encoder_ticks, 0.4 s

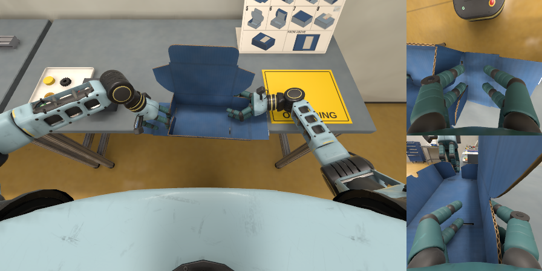R joints 20 26 -24 66 108 -73 -10, 490 -108 850, 9 95 -30, 100 -8 3, 40, tips 19 -28 131, 19 28 132, -19 28 131, -19 -28 131. L joints 47 56 -70 112 71 -67 -43, 414 155 857, 5 -31 -95, 7 95 -30, 31, tips 19 23 131, 19 -24 131, -19 -23 131, -19 23 131. Torso joints 742. Base. Head 0 66. Camera 111 1 1419, 41 0 -91, 0 -100 0
2275,2348,1778,2795,3274,1212,1933,40,19,-28,131,19,28,132,-19,28,131,-19,-28,131,2578,2685,1252,3321,2858,1284,1562,31,19,23,131,19,-24,131,-19,-23,131,-19,23,131,742,0,0,2048,2048,2799

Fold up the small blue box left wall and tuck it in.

2276,2344,1774,2784,3266,1217,1917,25,19,-28,131,19,22,130,-19,27,132,-19,-30,132,2531,2817,1258,3432,2800,1361,1565,30,19,23,131,19,-24,132,-19,-23,131,-19,23,131,742,0,0,2048,2048,2798
